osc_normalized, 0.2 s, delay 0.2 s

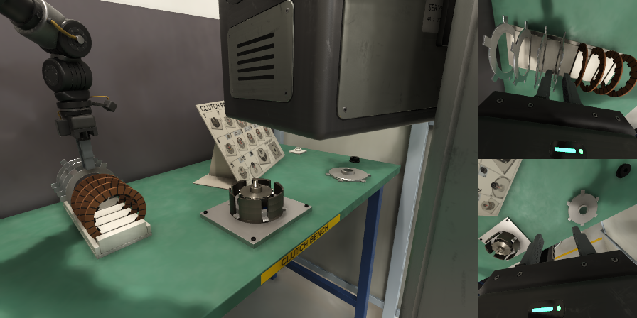R 442 -281 242, 0 0 -100, 0 -100 0, 58. L 537 385 149, 0 0 -100, -95 -30 0, 22. Base. Camera -177 302 328, 87 -40 -29, -43 -90 -4

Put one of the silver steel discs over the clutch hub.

[0.000, 0.000, 0.000, 0.000, 0.000, 0.000, -0.05, 0.001, 0.001, -0.018, 0.000, 0.000, 0.000, 0.60, 0.000, 0.000, 0.000]
